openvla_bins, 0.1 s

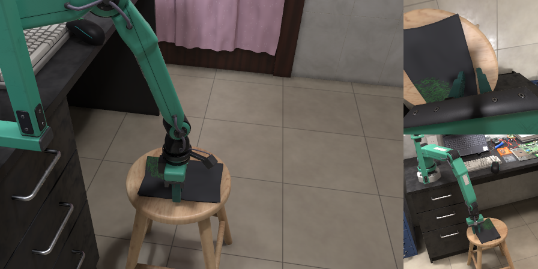R -63 150 1077, -3 78 62, -9 62 -78, 27. Camera 1260, 3 -78 -62

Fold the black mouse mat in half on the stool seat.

128 122 124 128 128 128 63
